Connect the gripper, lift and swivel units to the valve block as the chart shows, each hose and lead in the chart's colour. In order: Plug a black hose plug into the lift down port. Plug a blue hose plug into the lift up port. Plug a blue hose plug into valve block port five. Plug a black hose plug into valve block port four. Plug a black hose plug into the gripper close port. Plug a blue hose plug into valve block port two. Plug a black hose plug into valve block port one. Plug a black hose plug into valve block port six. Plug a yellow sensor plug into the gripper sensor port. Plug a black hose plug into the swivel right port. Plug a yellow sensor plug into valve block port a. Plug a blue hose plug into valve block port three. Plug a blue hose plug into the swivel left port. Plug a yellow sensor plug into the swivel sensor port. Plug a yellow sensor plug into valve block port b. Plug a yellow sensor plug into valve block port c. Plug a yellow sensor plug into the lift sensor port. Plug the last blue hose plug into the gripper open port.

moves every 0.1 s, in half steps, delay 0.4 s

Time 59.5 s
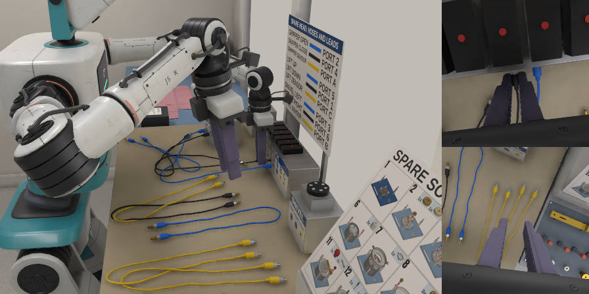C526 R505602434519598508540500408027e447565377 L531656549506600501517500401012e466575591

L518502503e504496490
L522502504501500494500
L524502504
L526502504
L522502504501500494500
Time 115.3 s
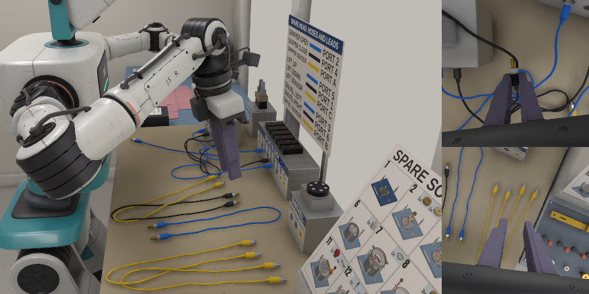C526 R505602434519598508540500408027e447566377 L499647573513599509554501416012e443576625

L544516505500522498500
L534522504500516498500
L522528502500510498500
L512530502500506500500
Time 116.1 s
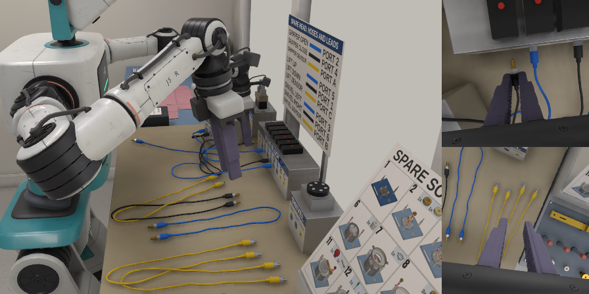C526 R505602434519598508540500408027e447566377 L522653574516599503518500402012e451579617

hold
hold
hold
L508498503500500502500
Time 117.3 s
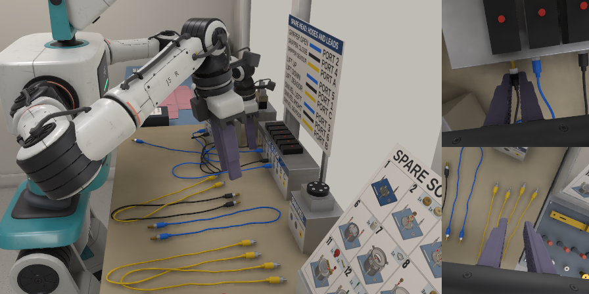C526 R505602434519598508540500408027e447566377 L526656575515599503516500401012e453581614

L510500502500500498500
L516500503501500496500
L520502503
L518502503501500496500
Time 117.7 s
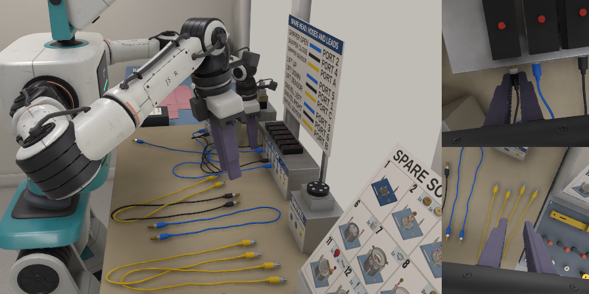C526 R505602434519598508540500408027e447566377 L527656575515599503516500401012e454581614

L520502503
L524502504501500494500
L526502504
L522502504
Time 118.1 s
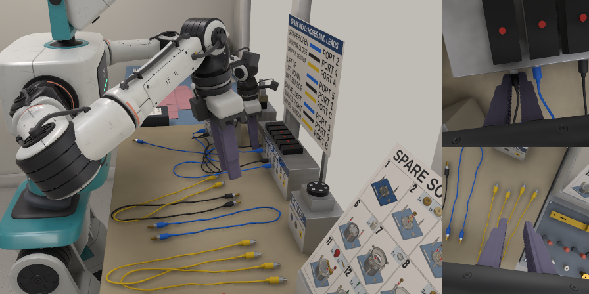C526 R505602434519598508540500408027e447566377 L528656576515599503516500401012e455581613

L520502503499500494500
L518502503
L512500502499500496500
L504500501500500498500
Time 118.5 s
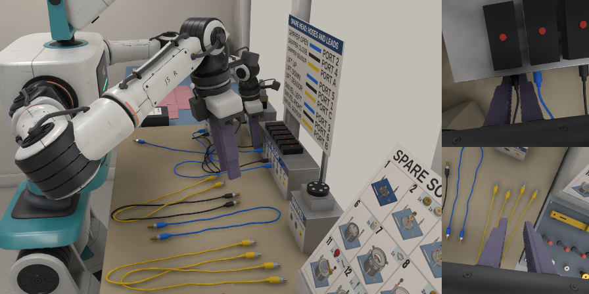C526 R505602434519598508540500408027e447566377 L529656576515599503516501401012e455581612

L500500500500500500500
L496498499
L496498499498500502500
hold
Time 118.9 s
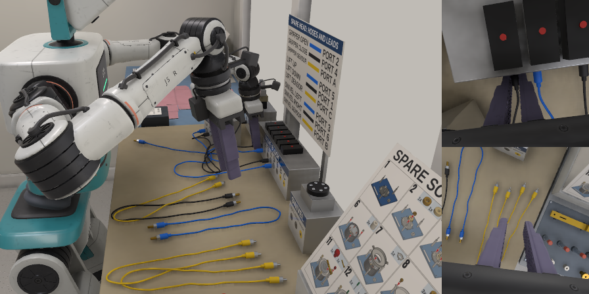C526 R505602434519598508540500408027e447566377 L529656576516599503516500401012e455581612

hold
L500500500500500500500
hold
hold
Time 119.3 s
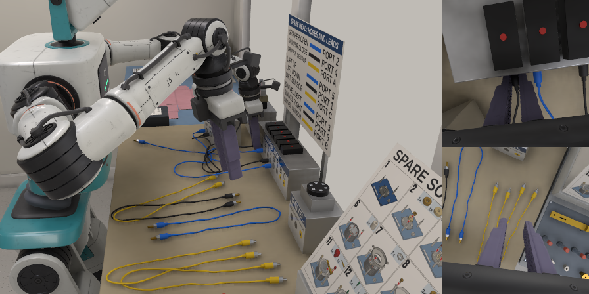C526 R506602434518598508540500408027e447566377 L529656576515599503516500401012e455581613

hold
L498500500500500500511
hold
hold
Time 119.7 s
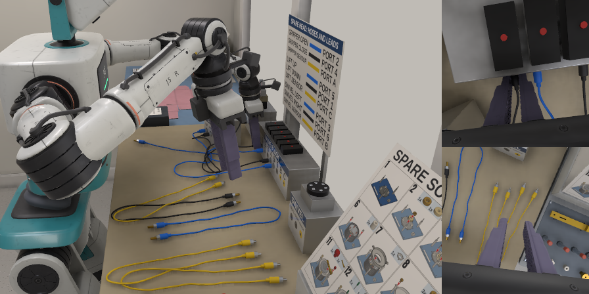C526 R505602434518598508540500408027e447566377 L529656576515599502516500401012e455581613

hold
hold
hold
hold
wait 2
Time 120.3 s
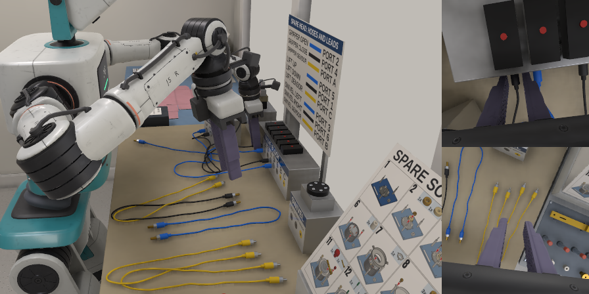C526 R505602434518598508540500408027e447566377 L529656576515599502516500401023e455581613

L498476500
L491458492
L475466466502498502500
L460486433501496504504
L460494410499494504500
L465496403499492504500e526492464
L466498397499494504500e530492454
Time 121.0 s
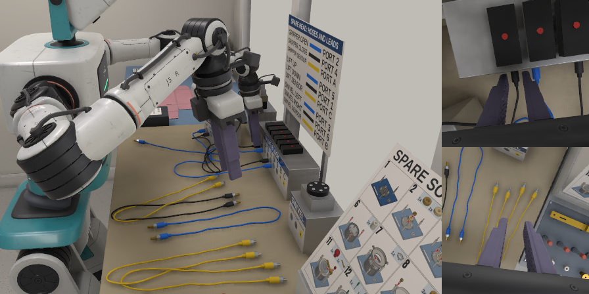C526 R505602434518598508540500408027e447566377 L528651575515599502516500401023e454579613

L466496397499494504500e531496448
L468498397497492504500e529502446
L468498397497494504500e530502440
L466498397499494504500e527500434
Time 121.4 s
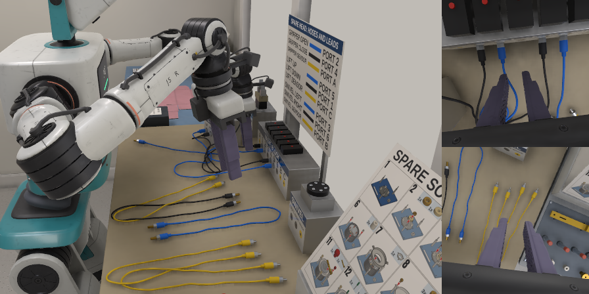C526 R505602434518598508540500408027e447566377 L520649558513599503521500402028e458578608

L468498399499494504500e526498431
L471504406497494504500
L475512421498494502500
L483522444
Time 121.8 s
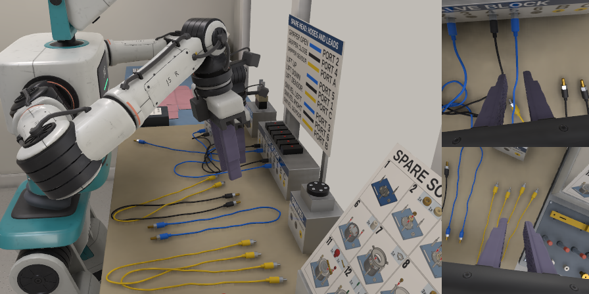C526 R505602434518598508540500408027e447566377 L513648535510599503525500403027e465578596

L491526468500498500500
L496518487
hold
L500500500
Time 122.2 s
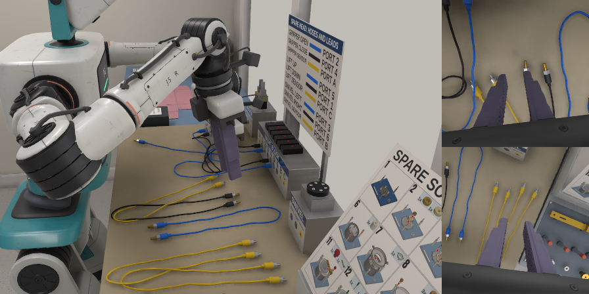C526 R505602434518598508540500408027e447566377 L506649515508600503530501405027e469579581

L500500500
L500504500
L500526500498502500500
L500548498
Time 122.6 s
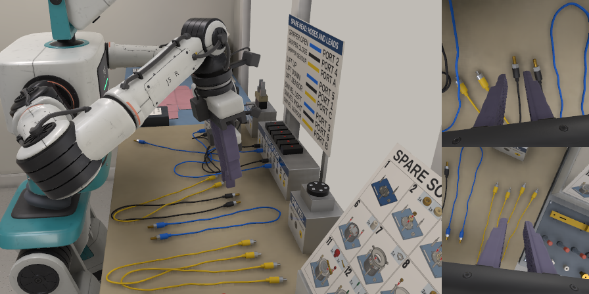C526 R505602434518598508540500408027e447566377 L505653511507600503531501405027e470581577

L498552498
L500544498
L500526500
hold
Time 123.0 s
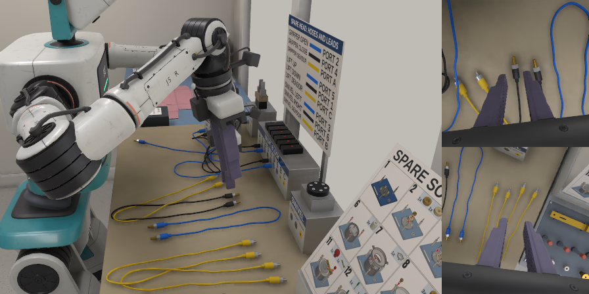C526 R505602434519598508540500408027e447566377 L505655511508600502530500405027e470582578

hold
L498500500500500500473
hold
L500500500
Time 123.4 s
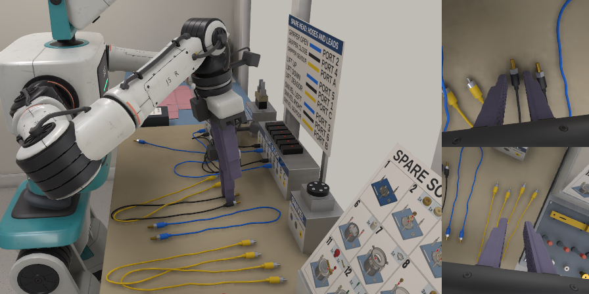C526 R505602434518598508540500408027e447566377 L505664510508600502530500405027e470587577

hold
hold
hold
hold
hold
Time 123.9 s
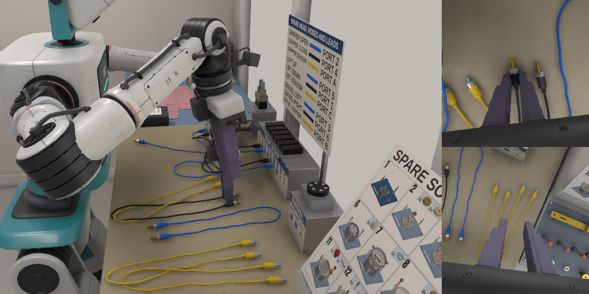C526 R505602434518598508540500408027e447566377 L505664510508600502530500405013e470587577

L500478500e502482502
L504456503e501470508
L514438512500502500500e500468512
L528436525500504502500e500470512
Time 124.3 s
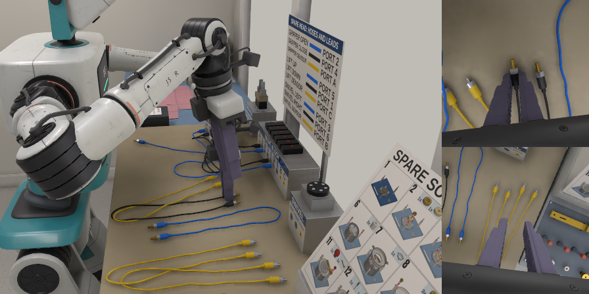C526 R505602434518598508540500408027e447566377 L505664510508600502530500405012e470587577

L554454541500508500500e497478518
L572478556500512500500e497486518
L579494562500512500500
L575502559500512498500
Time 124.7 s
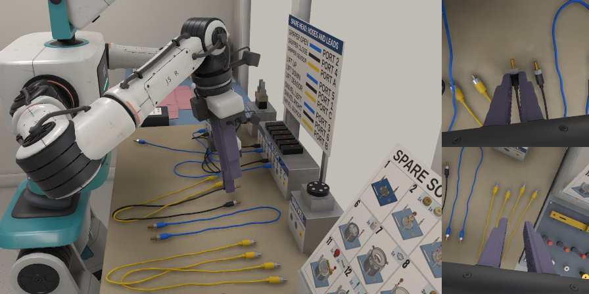C526 R505602434519598508540500408027e447566377 L506656511508600502529500404012e470582578

L561510549500510498500
L543522535500506498500
L523530518500504498500
L507532505
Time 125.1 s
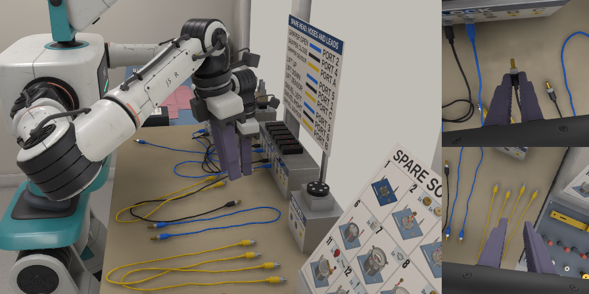C526 R505602434518598508540500408027e447567378 L520650522507600501522499402012e469579581

L502520500
hold
hold
hold
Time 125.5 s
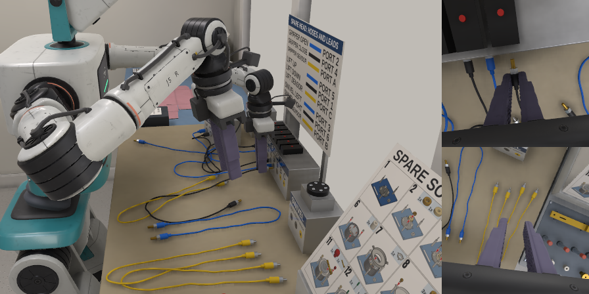C526 R505602434519598508540500408027e447567378 L530654530507600500517499401012e469582581

hold
hold
hold
L500498498
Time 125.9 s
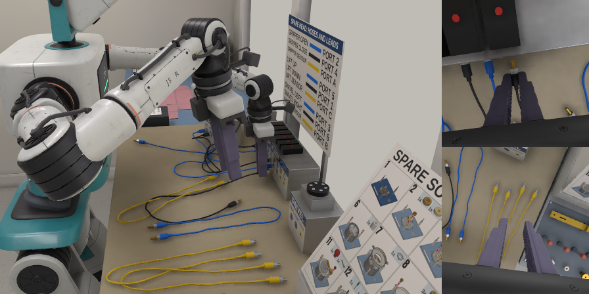C526 R505602434518598508540500408027e447567378 L530657530508600500516499401012e469583580

hold
hold
hold
L508500503502500500500
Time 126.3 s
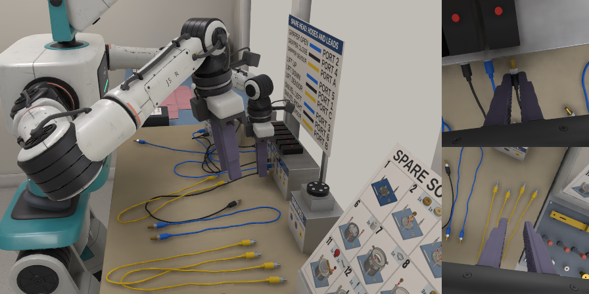C526 R505602434518598508540500408027e447567378 L530657530508600500516499401012e469583580

L513500504502498502500
L512500504502498502500
L510500504
L510500502
L512500502
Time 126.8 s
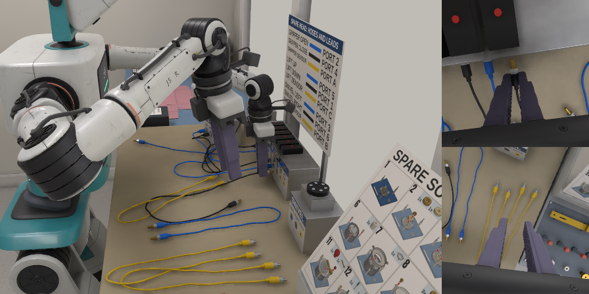C526 R505602434518598508540500408027e447567378 L531656530508600501516500401012e470583580

L508500501
hold
hold
hold
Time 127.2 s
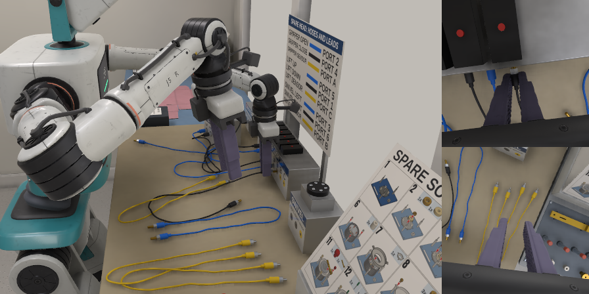C526 R505602434519598508540500408027e447567378 L533656531506600502517501402012e470583576

L510500502
L516500503501500496500
L520502503
L518502503501500496500
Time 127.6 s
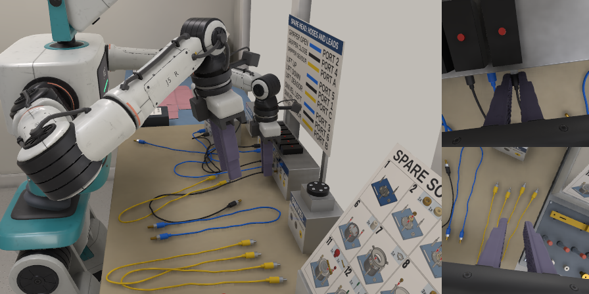C526 R505602434519598508540500408027e447567378 L534656531506600502517501402012e470583576

L522502504
L524502504499500494500
L526502504
L522502504501502494500
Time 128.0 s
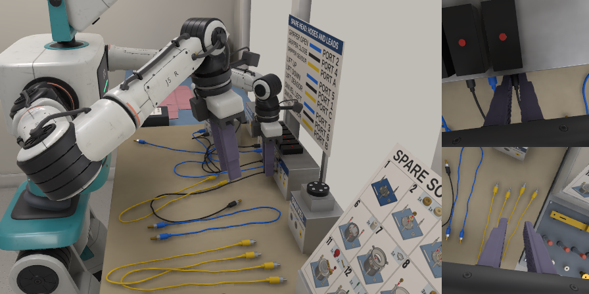C526 R505602434519598508540500408027e447567378 L535656531507600502517501402012e470584574

hold
L520502503
L512502502
L504500501498500498500e498492512
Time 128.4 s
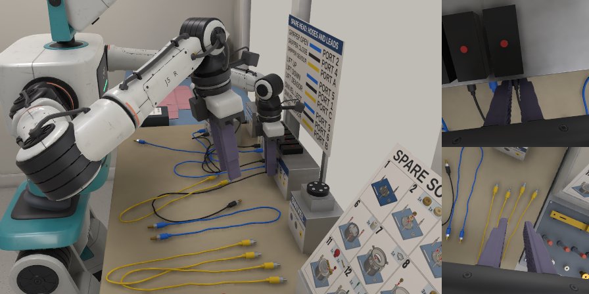C526 R505602434519598508540500408027e447567378 L537656531507600502517500402012e470584573

L498500500
L494500499500500502500
hold
hold
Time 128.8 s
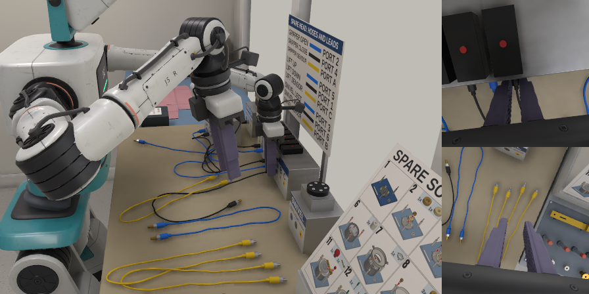C526 R505602434519598508540500408027e447566377 L537656532508600502517501401012e470583573

L500500500500500500500
hold
hold
hold
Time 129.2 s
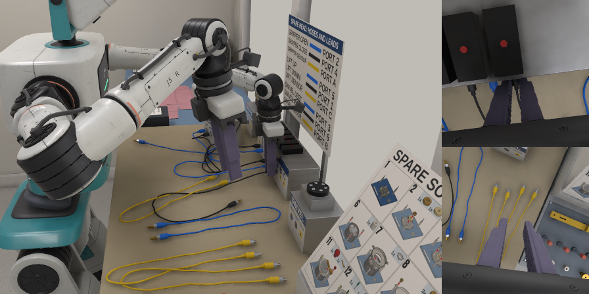C526 R506602434518598508540500408027e447566377 L537656532507600502517501401012e470583574

L498500500500500500511
hold
hold
hold
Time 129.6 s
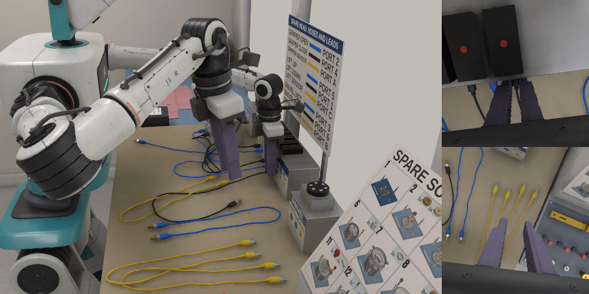C526 R505602434518598508540500408027e447566377 L537656532507600502517501401012e470583574

hold
hold
hold
hold
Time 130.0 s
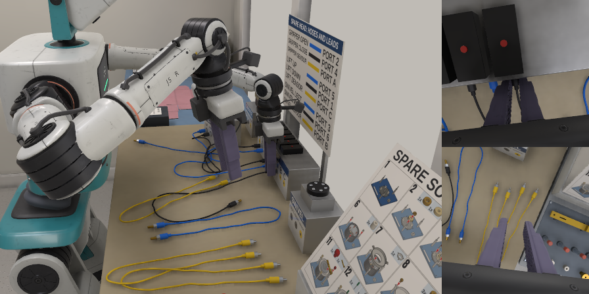C526 R505602434518598508540500408027e447566377 L537656532508600502517501401012e470583574

L496476499500500502500
L486456498500498502500
L454464494499488504500
L420482493497476504504
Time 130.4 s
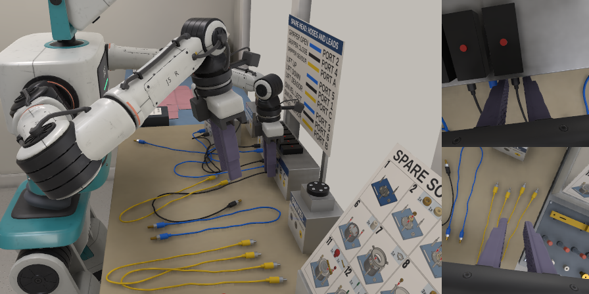C526 R505602434518598508540500408027e447566377 L536656532507600502517501401023e470583574

L402492494497468506500e485494568
L397494495499466506500e484490558
L404502494499466508500
L416512494497470508500
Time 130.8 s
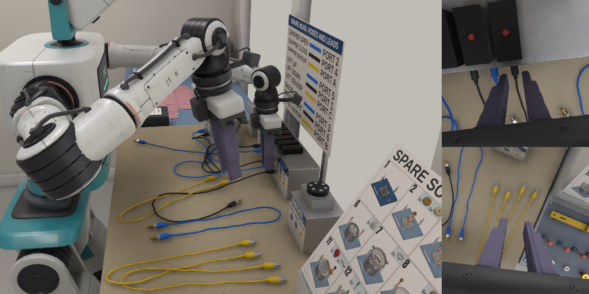C526 R505602434518598508540500408027e447566377 L532650531506600502520501402023e470580578

L442522496497478506500
L464528498499488504500
L484520497
L494506499500498502500
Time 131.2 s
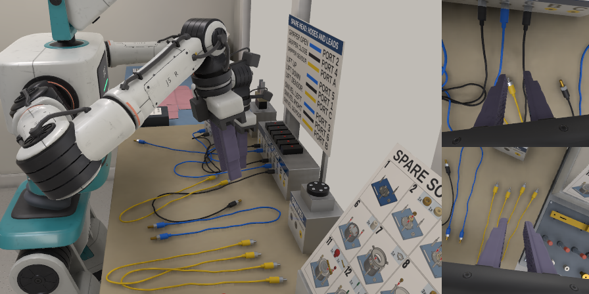C526 R505602434518598508540500408027e447566377 L511649530503600501544500410027e467579591

L498500500
hold
L500506500
L500526498
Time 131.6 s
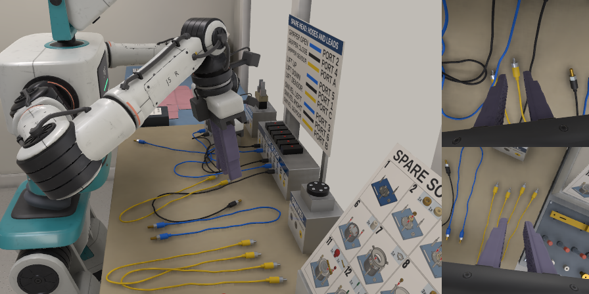C526 R505602434518598508540500408027e447566377 L502653529501600501553500415027e465582594

L500548498
L500552498
L500542498
L500524500
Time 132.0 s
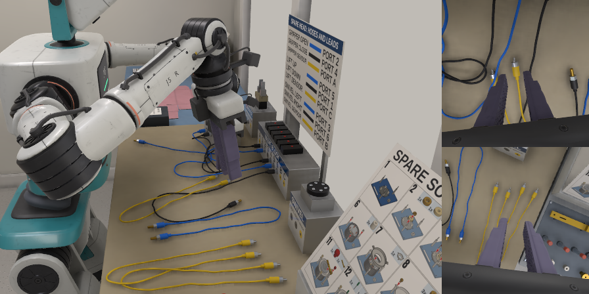C526 R505602434518598508540500408027e447566377 L502654529500600500553500415027e465582595

hold
hold
L500500500500500500473
hold
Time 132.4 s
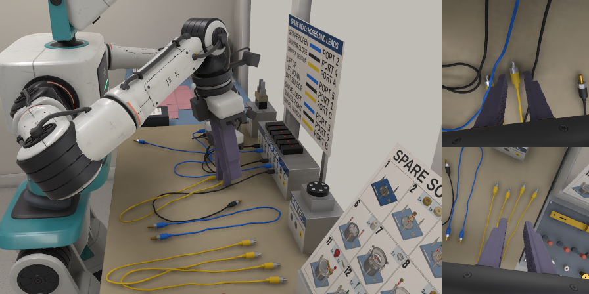C526 R505602434518598508540500408027e447566377 L502663529500600500553500415027e465587593

hold
hold
hold
hold
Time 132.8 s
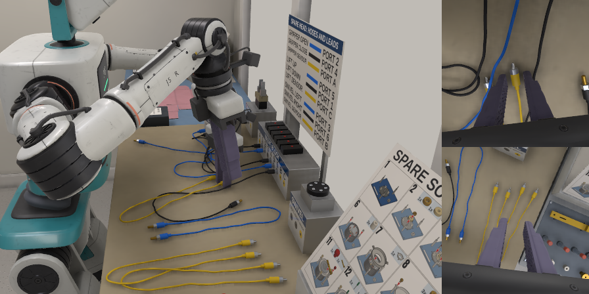C526 R505602434518598508540500408027e447566377 L502665529500600500553500415027e465588593

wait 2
L500474500e502484500
L503450505e501468506
L512436524498504500500
L522436550496512499500
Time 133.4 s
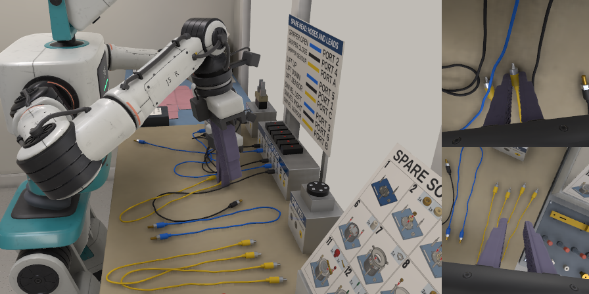C526 R505602434518598508540500408027e447566377 L502665529500600500553500415012e465588593

L532456574494518499500
L540482592494520499500
L545496599494522499500
L545500599494522497500
